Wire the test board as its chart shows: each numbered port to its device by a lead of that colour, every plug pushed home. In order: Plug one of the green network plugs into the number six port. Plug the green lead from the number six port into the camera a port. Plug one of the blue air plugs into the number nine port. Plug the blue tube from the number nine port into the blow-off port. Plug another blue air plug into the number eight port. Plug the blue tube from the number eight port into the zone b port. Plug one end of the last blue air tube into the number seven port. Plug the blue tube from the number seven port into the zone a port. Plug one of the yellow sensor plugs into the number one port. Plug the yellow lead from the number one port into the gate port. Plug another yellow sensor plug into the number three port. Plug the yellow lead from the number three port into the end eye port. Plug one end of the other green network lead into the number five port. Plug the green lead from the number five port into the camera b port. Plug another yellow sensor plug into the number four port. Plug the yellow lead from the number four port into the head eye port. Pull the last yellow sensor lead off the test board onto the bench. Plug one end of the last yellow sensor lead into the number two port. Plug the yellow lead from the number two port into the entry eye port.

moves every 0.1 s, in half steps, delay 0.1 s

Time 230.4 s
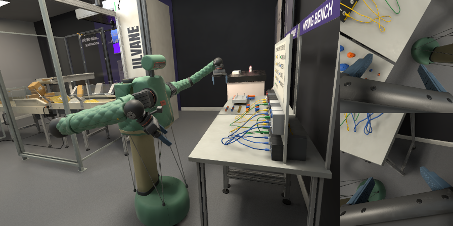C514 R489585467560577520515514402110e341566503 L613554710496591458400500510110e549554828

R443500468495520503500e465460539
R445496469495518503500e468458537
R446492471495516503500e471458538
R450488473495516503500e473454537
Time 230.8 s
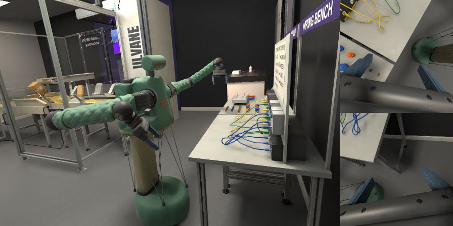C514 R476585459561579509500511401110e331555514 L613553710496591458400500510110e550553828

R452490477495514503500e476456535
R456486479493514504500e482462529
R459484480493512504500e484462528
R464484481495510503500e484456528
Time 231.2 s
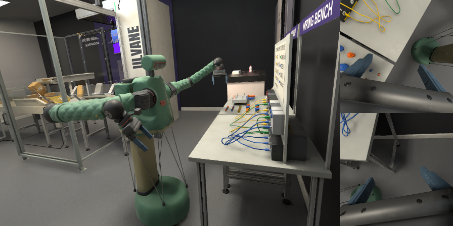C514 R467582454559580499489507401110e327547521 L613553710496591458400500510110e549552828

R466488485495510503500e487462526
R472482488495508503500e492468518
R475486489495508503500e490468519
R476488491497506502500e495476515
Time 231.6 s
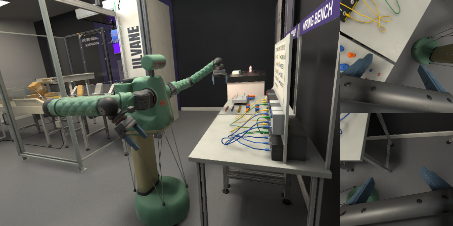C514 R461580451558581493484503401110e325541525 L613553710496591458400500510110e549553828

R480490493497504502500e497480511
R485490495498504501500e498484508
R491492496e497488506
R495494499497502499500
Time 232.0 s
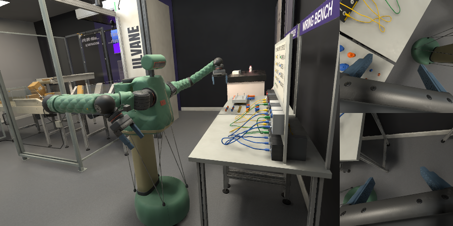C514 R457578449556582489479501402110e324536528 L613554710496591458400500510110e549553828

hold
hold
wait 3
R497500499
hold
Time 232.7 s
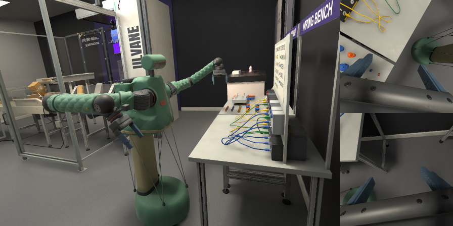C514 R457578449556582488479500402110e323536529 L613553710496591458400500510110e549553828

hold
hold
B499499501
B498495504
R498498501 B496490509
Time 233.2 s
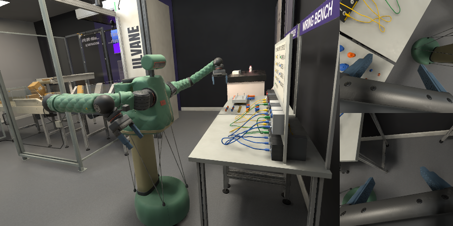C514 R457578449556582488479500402110e323536529 L613554710496591458400500510110e549553828

B495486514
B493481518
B491476522
B489471527
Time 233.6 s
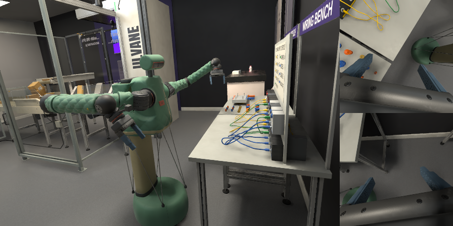C514 R460578445557582490483500402110e324536520 L607554712497591458400500506110e539553827

B489467531
B487462536
B485458539
B484454543
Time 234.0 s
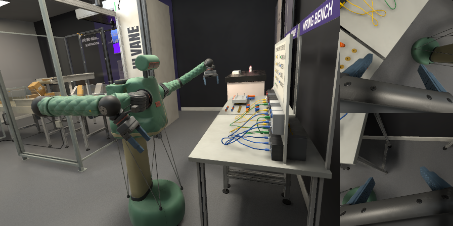C514 R470578437557582495491500400110e327536499 L591554715501591458400500497110e514553824

B483449547
B482447550
B481442554
B481440555
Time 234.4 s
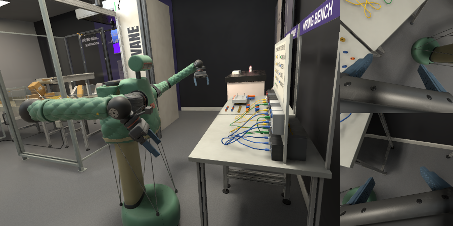C514 R485578425557582502505500400110e335536467 L568554718507591458401500484110e476553815

B479436559
B479435561
B478433563
B478431564
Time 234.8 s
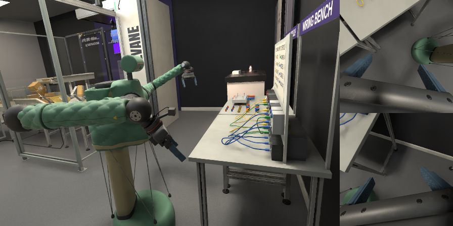C514 R506578414556582512521500402110e351536431 L539554716513591460405500467110e433553796

B477429566
B477430565
B477428567
B478428566
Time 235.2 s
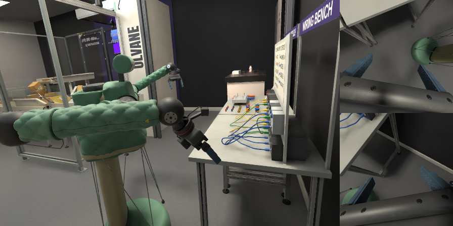C514 R534578404552582524542500409110e384536384 L503553707522591464414500448110e377553759

B477427567
B477429566
B477429566
B478429566
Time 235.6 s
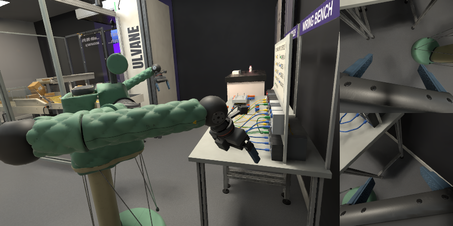C514 R558578401548582532556500417110e409536360 L477553694527591468424500435110e348553730

B478432563
B479434562
B479436560
B480437559
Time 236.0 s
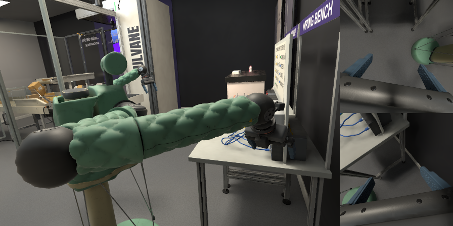C514 R584579403541582541571500429110e445536335 L451553676533591474438500422110e317553687

B481441554
B481444552
B482448549
B484451545
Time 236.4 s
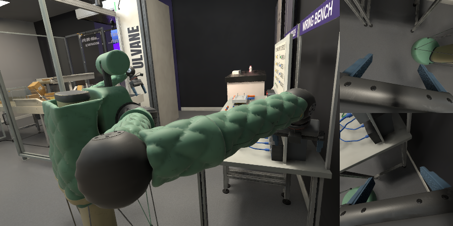C514 R607579408534582547581500442110e481536318 L431553656537591479451500413110e297553645

R496494502 B485454543
B486458539
B487464534
R496496502500500500500 B488467530
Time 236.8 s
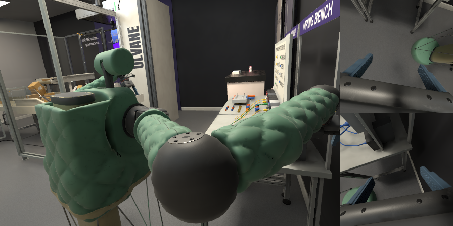C514 R624579415528582550588500452110e509536310 L418553639539591484462500407110e287553612

B490473525
B492477521
R497496500 B494482517
B495487513
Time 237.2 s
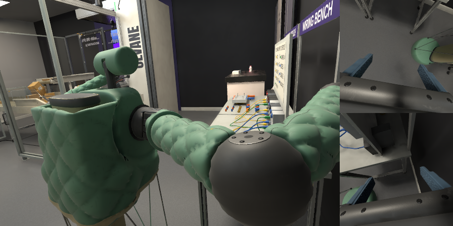C514 R633578420524582552591500459110e528536306 L411553627540591487470500405110e282553590

B497492508
hold
hold
hold
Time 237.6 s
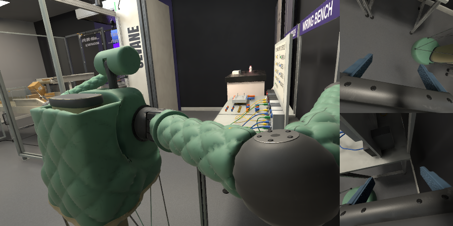C514 R637578422522582553592500461110e534536306 L409553623540591488472500404110e281553583

hold
hold
R500498500500500500460
R503498510500502500460
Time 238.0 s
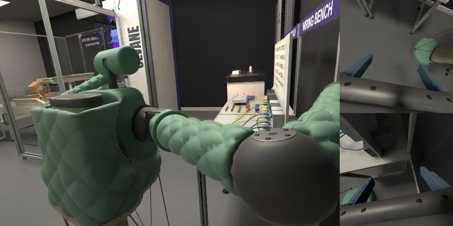C514 R636578422522582553592500461110e534536306 L409554623540591488472500404110e281553583

R509498526500502500460
R514498544500502500460
R518498558500502500460
R520498567500500500471
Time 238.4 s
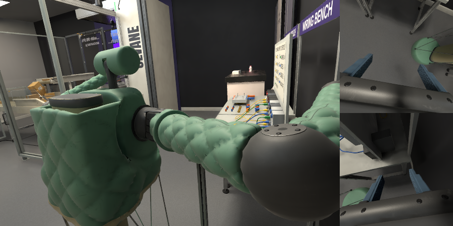C514 R638578427523582553592500460053e539535308 L409553623540591488472500404110e281553583

R520498572
R520496575
R522496576e576510540
R527498574
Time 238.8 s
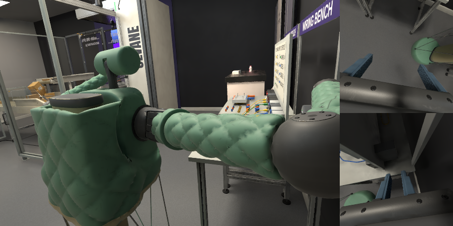C514 R643578442523582552592500460024e553534315 L409553624540591488472500404110e281553583

R528498573
R530500572
R530500575
R531504576
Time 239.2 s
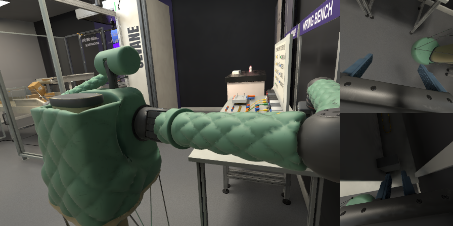C514 R649579458522582552592500460024e568536324 L409553623540591488472500404110e281553583

R531508573
R530510572
R530512572
R530512572
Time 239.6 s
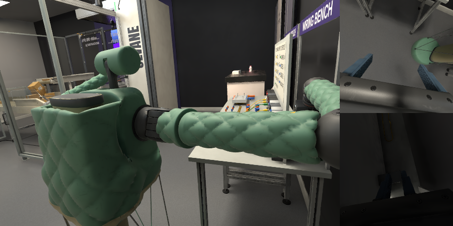C514 R656581473523582552592500460024e582540335 L409553623540591488472500404110e281553583

R530514572
R529516570
R529516570
R530516569
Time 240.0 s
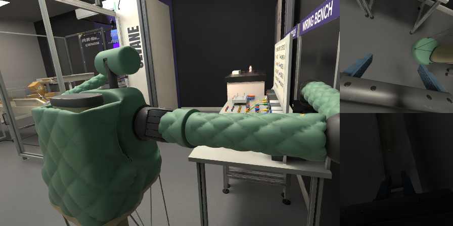C514 R663584489522582552592500460024e594546347 L409553623540591488472500404110e281553583

R529516570
R530518572
R530522569
R529530568
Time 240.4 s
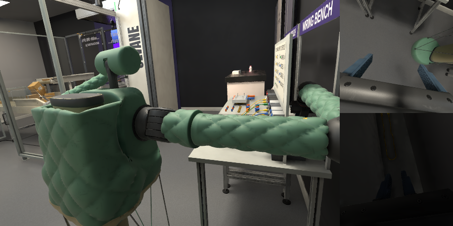C514 R669589504522582552592500460024e604553360 L409553623540591488472500404110e281554583

R527536566
R525540560
R524542556e528526560
R522550550
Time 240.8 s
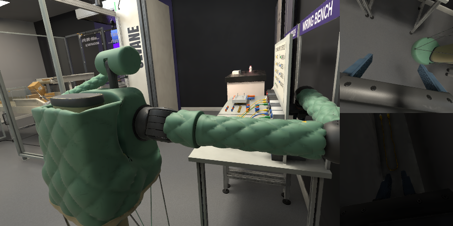C514 R676598519522582552592500460024e612562377 L409554624540591488472500404110e281554583

R519554547
R513564536
R509558526
R505550512
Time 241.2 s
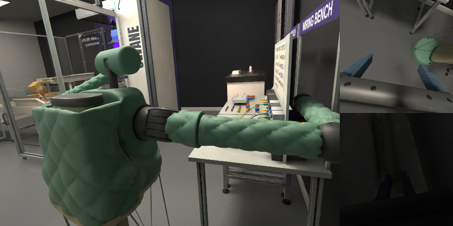C514 R680609528522582552592500460024e615565383 L409554624540591488472500404110e281554582

R501538504
R500520500
hold
hold
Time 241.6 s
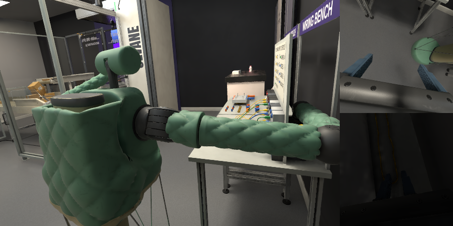C514 R681617530523582552592500460024e616568386 L409553623540591488472500404110e281554582

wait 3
R497496500
hold
hold
R499496498
hold
R500498500500500500492
R502516512
R504536520
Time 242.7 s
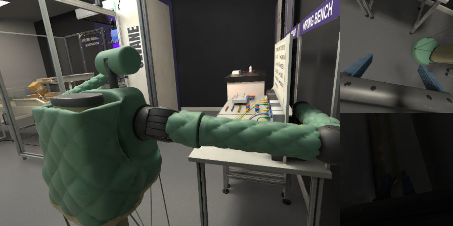C514 R681618530523582552592500460024e616568386 L409553623540591488472500404110e281554582

R501544517500498500500
R501536507
R499522498502500499500
R497512497
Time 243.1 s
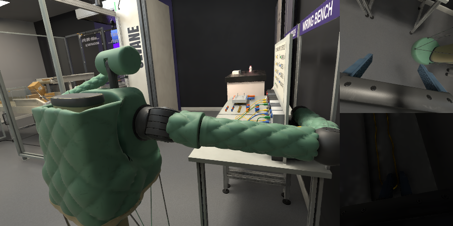C514 R682626533522582553592500461016e617571389 L409554624540591488472500404110e281554583

hold
hold
R500498500500500500484
hold
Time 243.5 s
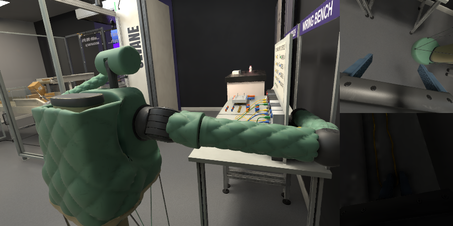C514 R682628533523582553592500461016e616572389 L409553623540591488472500404110e281554582

hold
hold
hold
hold
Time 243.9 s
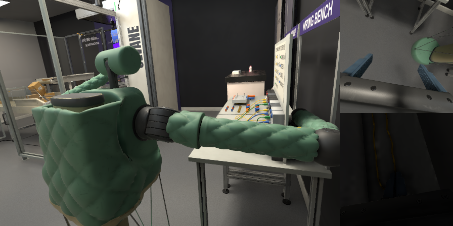C514 R682628533523582553592500461003e616572389 L409553623540591488472500404110e281554582

R497474497
R497448497
R495414491
R491394487e502474496
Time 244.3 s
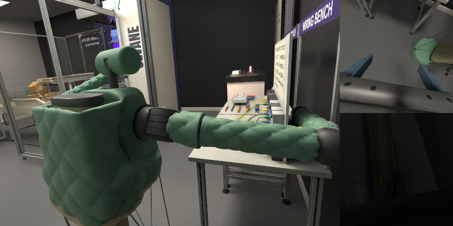C514 R682623533523582553592500461003e616571389 L409553623540591488472500404110e281554582

R488374476e498466486
R484372469
R481374456
R477378449
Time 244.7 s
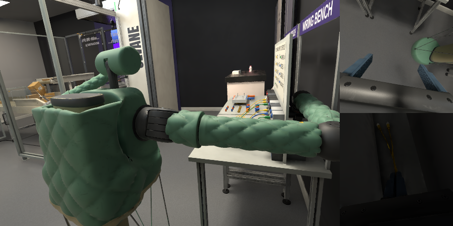C514 R679596527523582553592500461003e615562382 L409553623540591488472500404110e281554582

R472382440
R471386435
R467388428500502500500
R465392422
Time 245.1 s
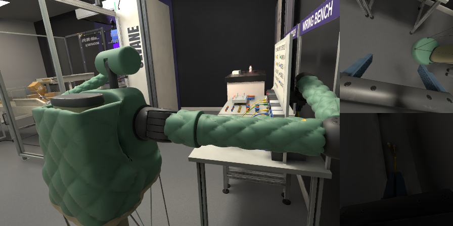C514 R675576517523582553592500460003e612558375 L409553623540591488472500404110e281554583

R462396419
R463398416
R460404413
R459406409
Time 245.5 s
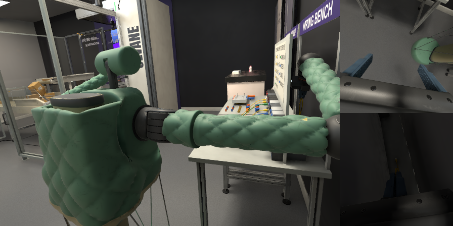C514 R667554500524582553591500460003e605552363 L409553623540591488472500404110e281554583

R456410406
R457418403
R454424400e460492447
R454432397e456498445
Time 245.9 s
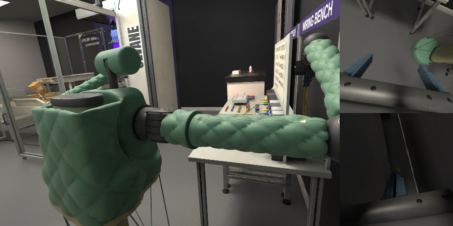C514 R658534478524582553591500460003e594548347 L409553623540591488472500404110e281554583

R452438391e448500439
R449448388
R445456384
R441464382
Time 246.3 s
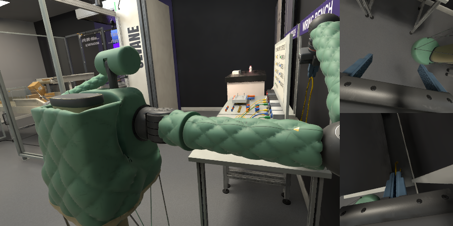C514 R649524458524582553591500460003e585547337 L409553623540591488472500404110e281554583

R438476382e417504431
R435482384e414514434
R431490385e409516436
R426494389e407522440
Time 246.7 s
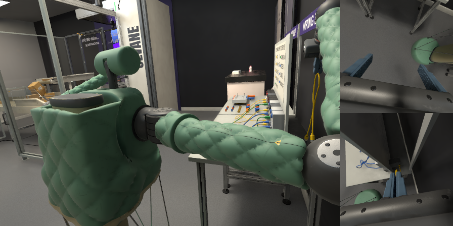C514 R637519434524582553592500460003e567548321 L409553623540591488472500404110e281554583

R424500399
R427504415
R439504434
R458502457
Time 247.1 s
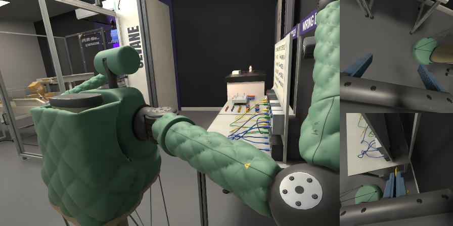C514 R622519413524582553591500460003e546553309 L409553623540591488472500404110e281553583

R476502478
hold
hold
hold
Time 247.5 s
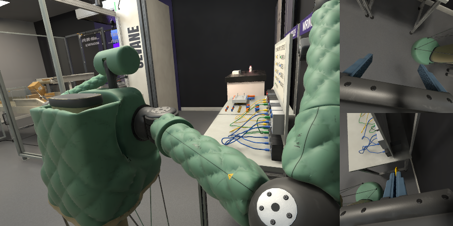C514 R616520408523582552592500460003e540555307 L409554624540591488472500404110e281553583

hold
hold
hold
hold
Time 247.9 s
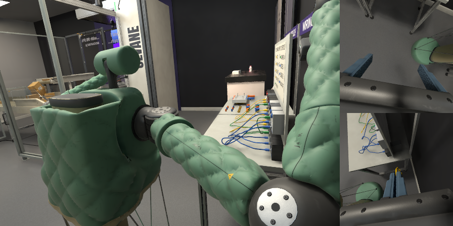C514 R616520407523582553592500460003e540555306 L409553623540591488472500404110e281553583

hold
hold
hold
hold
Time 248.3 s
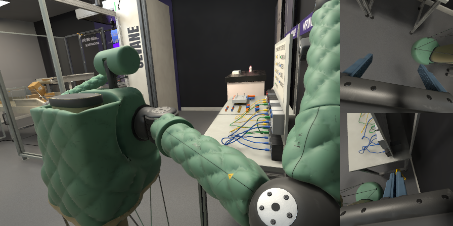C514 R616520408523582553592500460003e540555307 L409553623540591488472500404110e281553583

hold
hold
B500501499
B502504496
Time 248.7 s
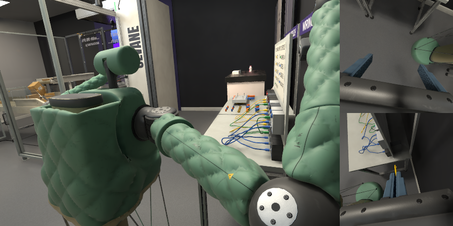C514 R616520408523582553592500460003e540555307 L409553623540591488472500404110e281553583

B504509491
B506515486
B508520482
B510524478
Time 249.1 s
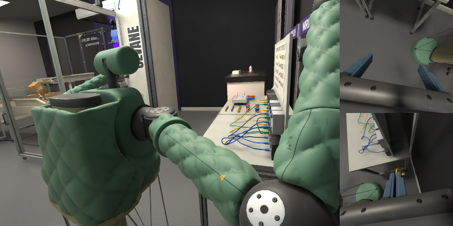C514 R613520406524582552591500458003e534555307 L411553627540591487470500405110e282553590

B512529472
B514533468
B516538464
R497496500 B518543460
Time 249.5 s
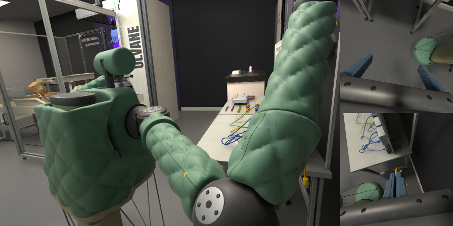C514 R602520403528582550587500451003e517555310 L418553638539591484463500407110e287553611

B520547456
B522549453
B524554448
B525557446
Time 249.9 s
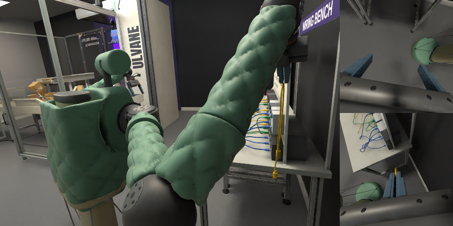C514 R584519399534582546580500441003e488555318 L430553656537591479452500413110e297553645

B526558444
B528562440
B529564439
B530566437
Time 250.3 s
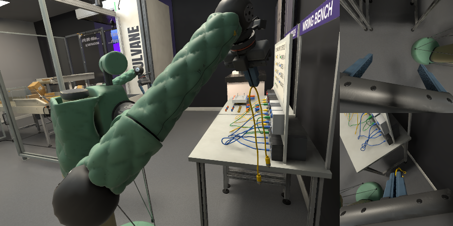C514 R561520398541582540570500428003e453555333 L450553676533591474438500422110e317553687

B531567436
B532569434
B533570432
B532569433
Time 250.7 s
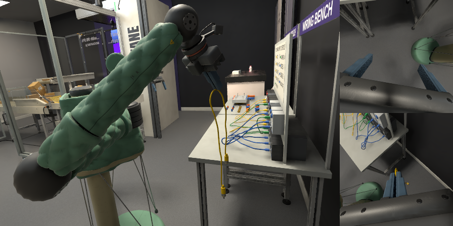C514 R534520401548582532555500417003e415555358 L476553695527591468424500434110e348553730

B532570432
B532570432
B533571432
B532569434
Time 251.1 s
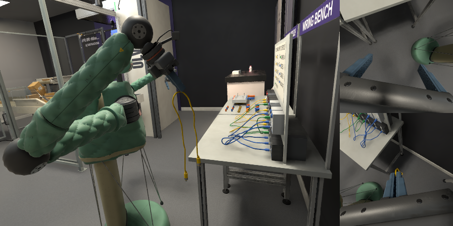C514 R506519410553582522538500407003e382555391 L508553709521591463413500451110e388553769

B531568435
B530566436
B530565438
B528562440
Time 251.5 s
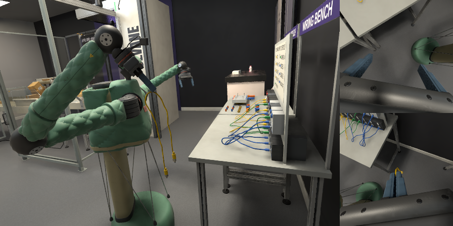C514 R482519424556582511520500402003e356555428 L540554718513591460405500468110e434553799

B527560443
B526558444
B525555448
B523551451
